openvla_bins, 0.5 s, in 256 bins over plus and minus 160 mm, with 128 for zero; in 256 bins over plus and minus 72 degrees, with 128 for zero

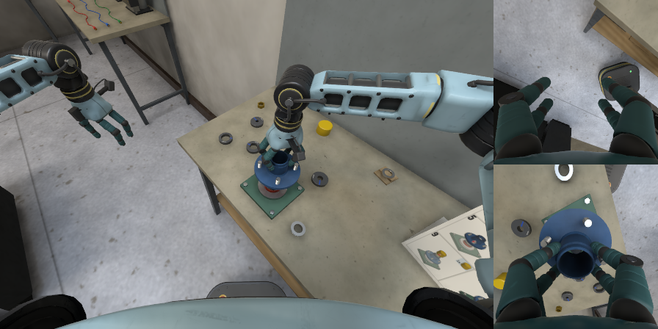R 90 -14 551, 0 58 82, -96 22 -15, 39, tips 19 -27 130, 19 28 131, -19 27 131, -19 -27 131. L -402 -92 593, 0 57 82, 94 27 -19, 71, tips 19 44 131, 19 -43 131, -19 -44 131, -19 44 131. Base. Camera 621, 0 -57 -82

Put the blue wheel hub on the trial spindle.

128 151 162 128 128 128 56 128 128 128 128 128 128 128 128 128 128 128 128 128 128 128 128 128 128 164 128 128 128 128 128 128 128 128 128 128 128 128 128 128 128
